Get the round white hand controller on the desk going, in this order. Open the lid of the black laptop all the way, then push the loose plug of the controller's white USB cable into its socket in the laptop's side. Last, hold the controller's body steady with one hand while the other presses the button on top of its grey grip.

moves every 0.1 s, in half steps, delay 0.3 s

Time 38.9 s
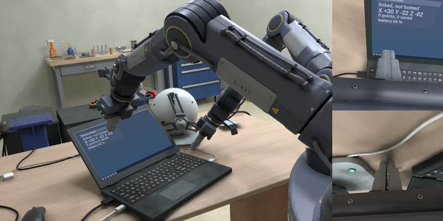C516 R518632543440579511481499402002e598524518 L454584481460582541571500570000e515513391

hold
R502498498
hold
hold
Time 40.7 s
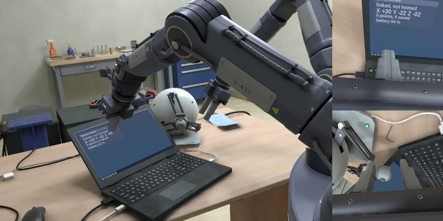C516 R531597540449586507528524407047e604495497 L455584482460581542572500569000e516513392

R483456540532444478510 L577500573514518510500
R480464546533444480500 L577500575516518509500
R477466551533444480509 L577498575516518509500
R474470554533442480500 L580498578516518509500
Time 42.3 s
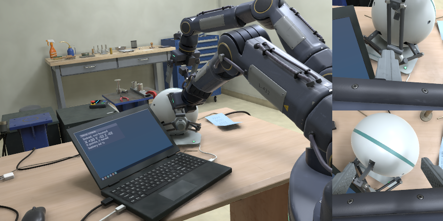C516 R512571580476591533583502555110e583508505 L509589539473550582595500531000e542527420

L500504498
hold
hold
hold
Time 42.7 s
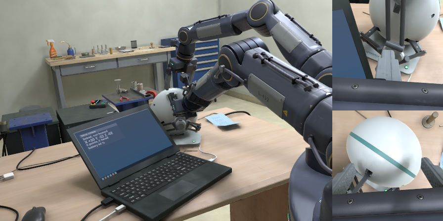C516 R510577583476590535582499558110e580513508 L509595541473550583595500531000e543533422

hold
L501496496
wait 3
R500508502500500500476
R497518505
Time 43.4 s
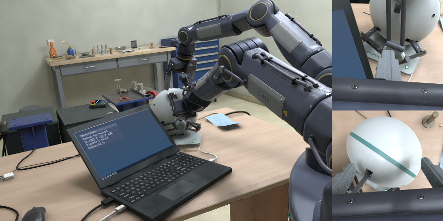C516 R510577583476590535582500558110e580513508 L508595541473550583595500531000e542533422

R495520507
R497516505
R498512502
R498510502 L503496495
hold
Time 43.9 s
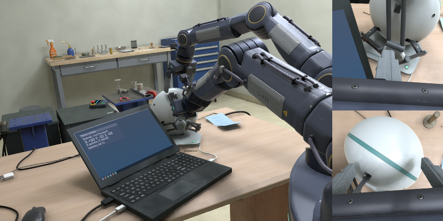C516 R509580584476591535582500558104e579516509 L508595541473550583595500531000e542533422

hold
hold
hold
L500508498
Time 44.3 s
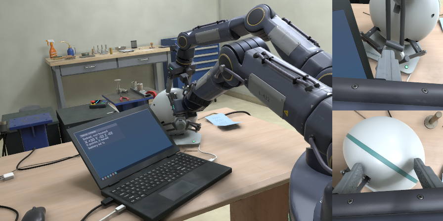C516 R509582585475590535581500558086e578517509 L509594540473549583595500531000e542533422

L500518498
L502522498
L502516500
L502514500
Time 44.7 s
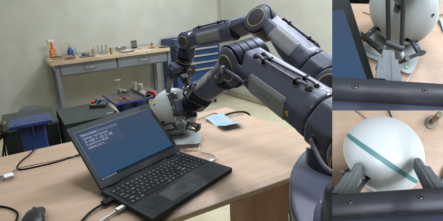C516 R509582585475590534581500558086e578517510 L509595540473550583595500531000e542534422

L500512498
L500506498
hold
L502490498
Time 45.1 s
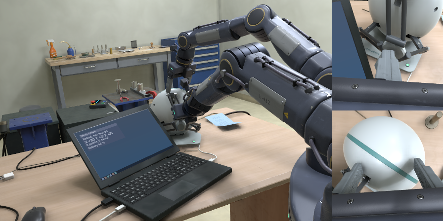C516 R509582585475590534581501558086e578517510 L509600541473549583595500531000e543537424

L503480495
L501470496
L502468498
L500480498
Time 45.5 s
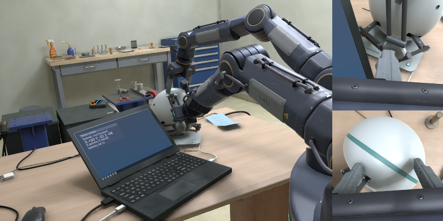C516 R509582585475590534581501558086e578517510 L509600541473550583595500531000e543537424

hold
hold
hold
L502496498
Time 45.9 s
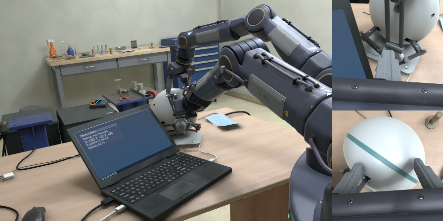C516 R509582585475590534581501558086e578517510 L509595540473550583595500531000e542533422

R500504500502502498524 L501494496
R501494496 L502484491
R504478491 L506470487500500500514
R511454484 L510448476500500500507
R516434479 L514430465500500500532
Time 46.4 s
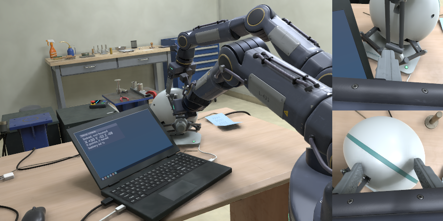C516 R509582585475591534581500558086e578517510 L509594540473550583595500531000e542533422

R518424476 L517418450
R516426475 L519420439500500500540
R516428475 L522424433500500500540
R516428475 L523426430500500500540
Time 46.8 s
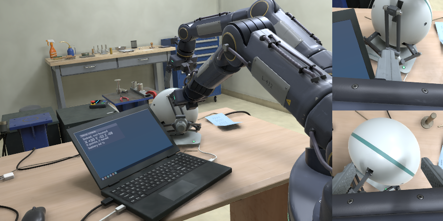C516 R511572582476590535582499558110e580512507 L510583535473549583595500531003e544522419

R516428477 L522434435500500500540
R514434479 L520444443500500500540
R511450482 L515460459498500500540
R508466486 L509474474500500500540
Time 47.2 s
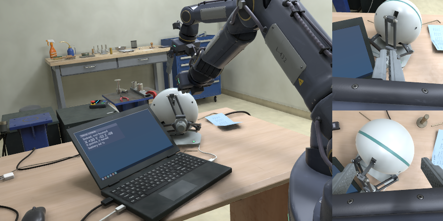C516 R514558577476590535582499558110e584504502 L515567522473549583595500531004e550503408

R505480493 L505488485500500500540
L503494493500500500540
L502498498500500500540
L500498498500500500540
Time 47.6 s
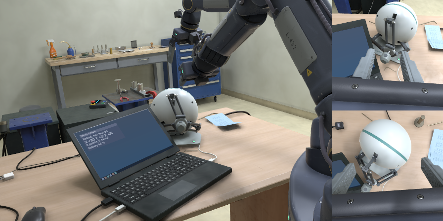C516 R516548574476590535582499558110e586500499 L517560514473549583595500531044e553494399

L502498498500500500540
L502498498500500500540
L502498498500500500540
L502498498500500500540
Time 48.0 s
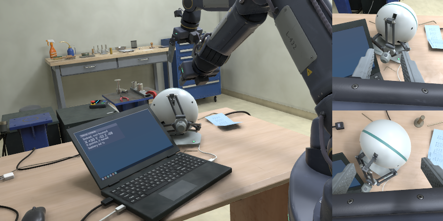C516 R516548575476591535582499558110e586500499 L517560514473549583595500531044e553494399

L501498496500500500540
L501498496500500500529
hold
hold
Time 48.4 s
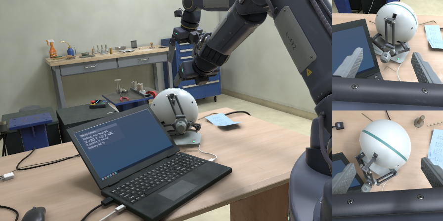C516 R516548575476591535582499558110e586500499 L517560514473550583595500531085e553494399

hold
hold
hold
hold
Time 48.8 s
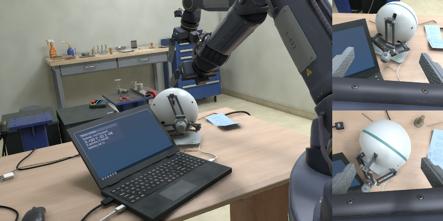C516 R516548575476591535582499558110e586500499 L517560514473550582595500531110e553494398

hold
hold
hold
hold
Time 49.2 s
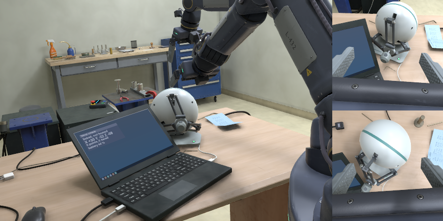C516 R516548575476591535582499558110e586500499 L517560514473550582595500531110e553494398

hold
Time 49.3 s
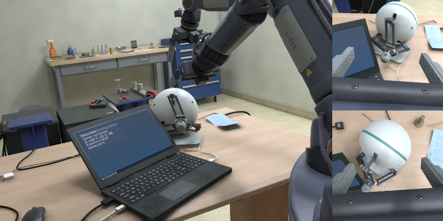C516 R516548575476591535582499558110e586500499 L517560514473550582595500531110e553494399

hold
hold
hold
hold
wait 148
done
